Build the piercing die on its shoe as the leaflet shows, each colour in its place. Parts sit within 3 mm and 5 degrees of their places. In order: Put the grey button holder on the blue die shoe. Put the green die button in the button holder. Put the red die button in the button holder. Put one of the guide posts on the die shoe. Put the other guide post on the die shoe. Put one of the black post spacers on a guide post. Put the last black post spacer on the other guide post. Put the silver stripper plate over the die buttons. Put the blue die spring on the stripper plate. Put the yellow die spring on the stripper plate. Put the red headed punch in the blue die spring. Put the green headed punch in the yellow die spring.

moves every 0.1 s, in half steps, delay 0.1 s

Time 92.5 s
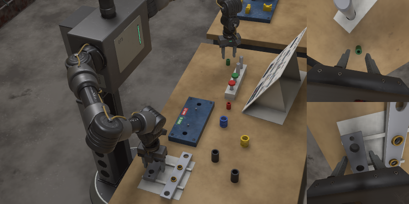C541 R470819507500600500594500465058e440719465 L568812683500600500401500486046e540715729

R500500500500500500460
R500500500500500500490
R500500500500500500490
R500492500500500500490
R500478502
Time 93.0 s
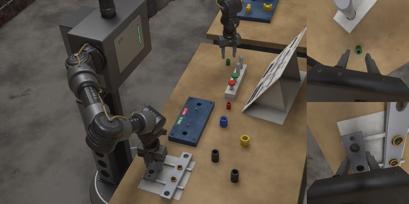C541 R470819507500600500594500465048e440719465 L568812683500600500401500486046e540715729

R510460516
R523448538
R540448562
R551450582
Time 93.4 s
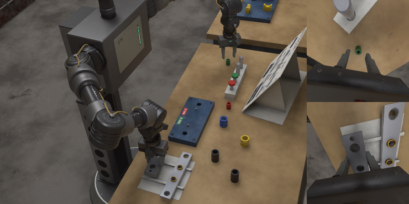C541 R472813511500600500594500465048e443715466 L568811682500600500401500486046e540715729

R560456595500502500500e608464563
R561464599e610466574
R561472600e606476582
R561476600e599484587
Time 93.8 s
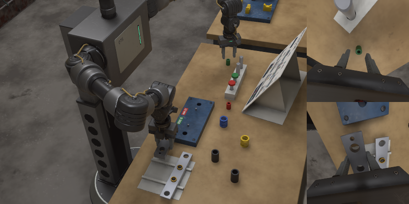C541 R483806529499600500593500464048e462710477 L568812683500600500401500486046e540715729

R561482600e589492588
R562484602502502500500e582492593
R562486602e571494592
R561488600e566494595
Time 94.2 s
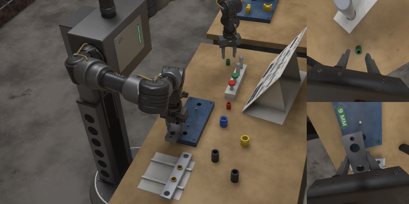C541 R495804548499600500593501463048e480708493 L568812683500600500401500486046e540715729

R561492599e559500599
R561494600500502498500e556504598
R555504592e547512592
R547512577e536514582
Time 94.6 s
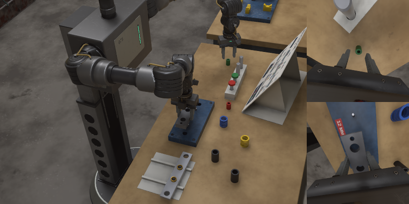C541 R507804567499600500593501463048e492708512 L568812683500600500401500486046e540715729

R531522550e522520558
R514524525
R503518505
R498510499
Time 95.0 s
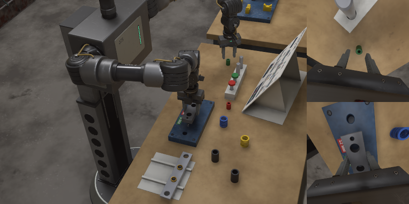C541 R512809576499600500593500462048e497712524 L568812683500600500401500486046e540715730

hold
hold
hold
hold
